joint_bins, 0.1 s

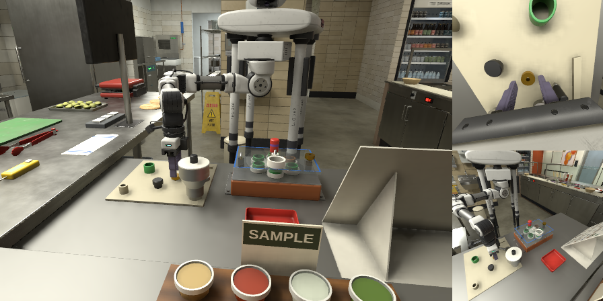R joints 63 91 -92 99 -89 88 -69, 747 -121 35, 0 0 -100, -96 -26 0, 44. Torso joints 639. Base. Camera 1449 338 418, -87 -35 -36, -38 93 1

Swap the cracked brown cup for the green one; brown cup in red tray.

126 133 131 132 134 130 154 101 127 128 128 128
